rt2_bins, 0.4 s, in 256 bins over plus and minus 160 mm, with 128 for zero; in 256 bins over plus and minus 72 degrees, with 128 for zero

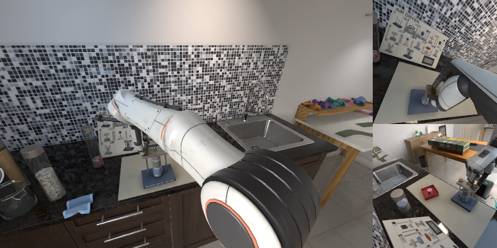R 631 190 195, 0 1 -100, 94 -33 0, 12, tips 22 43 176, 22 88 178, 10 64 89, -14 61 80, -31 59 73. Camera 31 136 618, 86 -20 -46, -23 -97 0

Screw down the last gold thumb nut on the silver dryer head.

0 129 127 128 128 128 73 255 128 128 128 128 128 128 128 128 128 128 128 128 128 128 128
